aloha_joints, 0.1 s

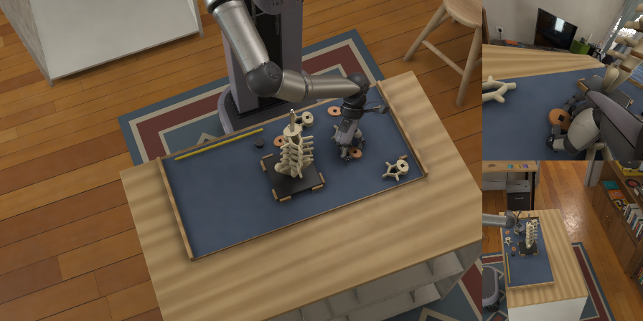R joints 75 0 60 84 40 89 -5, 482 70 795, 41 21 -89, 45 -89 0, 14, tips 14 21 91, 16 58 91, 5 37 56, -8 34 50. Torso joints 808. Base. Camera 1181 -386 2475, -43 8 -90, 33 94 -7
[1.311, 0.004, 1.054, 1.474, 0.705, 1.551, -0.095, 0.18, 0.014, 0.021, 0.091, 0.016, 0.058, 0.091, 0.005, 0.037, 0.056, -0.008, 0.034, 0.050, 0.808, 0.000, 0.000, 0.000]

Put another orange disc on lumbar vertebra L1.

[1.388, 0.048, 1.096, 1.559, 0.747, 1.591, -0.122, 0.00, 0.016, 0.041, 0.081, 0.018, 0.040, 0.081, 0.005, 0.037, 0.054, -0.008, 0.034, 0.049, 0.808, 0.000, 0.000, 0.000]
